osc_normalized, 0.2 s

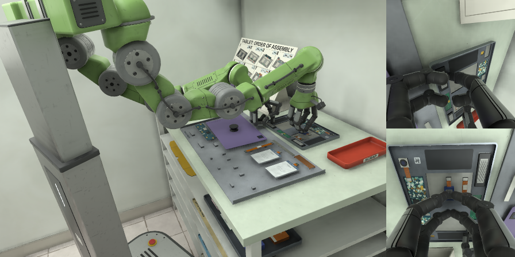R 582 -405 32, 4 9 -99, -93 37 -1, 2, tips 19 -9 147, 18 8 147, -18 5 145, -18 -5 145. L 587 -280 19, 38 -37 -85, 73 -44 52, 0, tips 0 0 147, 18 -11 108, -18 -11 108, -18 11 109. Base. Camera -306 -848 540, 58 68 -45, 72 -68 -12

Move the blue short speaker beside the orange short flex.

[0.004, 0.000, -0.011, 0.000, 0.000, 0.000, 1.00, 0.000, 0.000, 0.000, 0.000, 0.000, 0.000, 0.000, 0.000, 0.000, 0.000, 0.000, 0.000, 0.000, 0.000, 0.000, 0.000, 0.000, 0.000, 1.00, 0.000, 0.000, 0.000, 0.000, 0.000, 0.000, 0.000, 0.000, 0.000, 0.000, 0.000, 0.000, 0.000, 0.000, 0.000]
